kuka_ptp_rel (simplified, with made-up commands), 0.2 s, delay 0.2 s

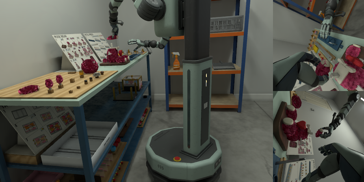R joints 76 39 40 56 -71 -19 -108, 631 -195 899, 81 46 -38, -10 73 67, 81, tips 13 -11 103, 18 89 104, 3 89 105, -11 90 102. L joints 136 -12 8 82 -17 -12 -42, 622 8 999, 30 17 -94, -49 87 0, 32, tips 13 -17 104, 19 -61 105, 5 -61 105, -8 -36 47. Torso joints 708. Base. Camera -676 1108 1026, 67 -68 -28, -72 -69 -7

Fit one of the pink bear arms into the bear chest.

R: PTP_REL {A1 0.04, A2 0.00, A3 -0.04, A4 0.07, A5 0.02, A6 0.04, A7 -0.06}
L: PTP_REL {A1 -3.24, A2 -1.70, A3 0.30, A4 -5.34, A5 1.12, A6 -1.76, A7 0.94}
L: GRIP(17.3)
